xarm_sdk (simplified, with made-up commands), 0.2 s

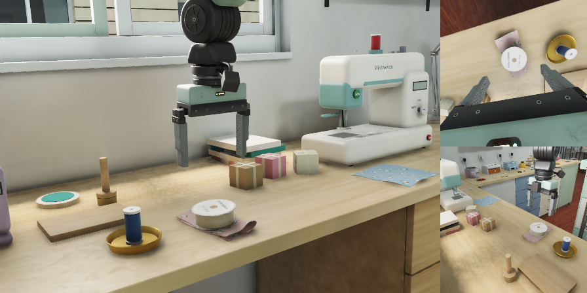R 759 -109 130, 6 0 -100, 1 100 0, 109. Camera 124 300 293, 82 -54 -19, -56 -83 -4
arm.set_servo_cartesian([759.4, -109.2, 130.4, -179.9, 3.2, 179.2])
arm.set_gripper_position(841)

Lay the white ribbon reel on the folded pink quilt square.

finish()
